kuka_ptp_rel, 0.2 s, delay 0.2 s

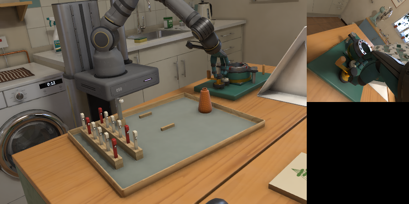R joints -39 35 -23 97 64 53 -109, 455 256 947, 1 -1 -100, 3 100 -1, 36, tips 13 15 104, 18 64 106, 3 63 105. Torso joints 589. Base. Camera 1102 -630 1264, -72 59 -36, 66 75 -9

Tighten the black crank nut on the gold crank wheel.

PTP_REL {A1 1.59, A2 8.70, A3 2.95, A4 -16.41, A5 -8.98, A6 13.95, A7 -10.81}
GRIP(34.9)
SET_thumb({thumb_x -0.1, thumb_y 1.0, thumb_z 0.0})
SET_index({index_x -0.5, index_y -2.3, index_z 0.1})
SET_middle({middle_x 0.0, middle_y -1.0, middle_z 0.0})
